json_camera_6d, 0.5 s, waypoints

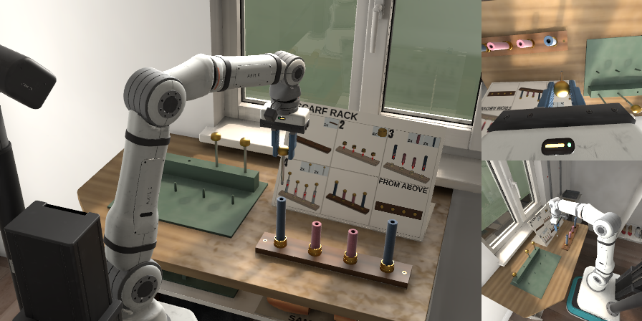R 106 -20 1610, 1 86 51, -93 -18 31, 29. Base. Camera 1038, -1 -86 -51
{"arm": {"position": [0.106, -0.020, 1.610], "rotation": [-0.357, 0.478, -0.802, -0.934, -0.178, 0.310], "gripper": 0.029}, "base": [0.000, 0.000, 0.000]}

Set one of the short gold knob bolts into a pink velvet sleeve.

{"arm": {"position": [0.248, 0.053, 1.504], "rotation": [-0.358, 0.477, -0.803, -0.934, -0.175, 0.313], "gripper": 0.000}, "base": [0.000, 0.000, 0.000]}
